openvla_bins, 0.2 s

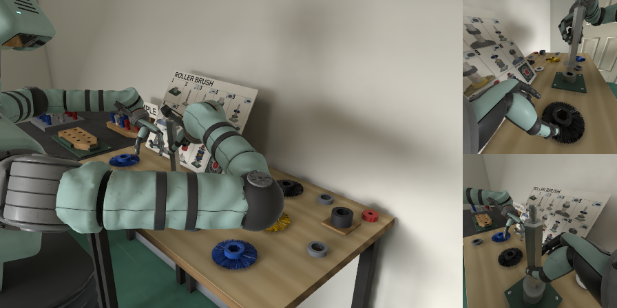R -145 -11 996, -62 62 49, 31 -38 87, 10, tips 16 23 104, 16 54 105, 6 38 53. L -255 -6 1194, -8 96 -28, -99 -5 11, 41, tips 13 -3 104, 13 -76 105, 5 -37 62. Base. Camera 537, 0 -92 -39

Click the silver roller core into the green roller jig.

128 130 128 129 129 133 0 128 128 128 128 128 128 128 128 128 128 128 128 128 128 128 130 128 128 128 128 128 128 128 128 128 128 128 128
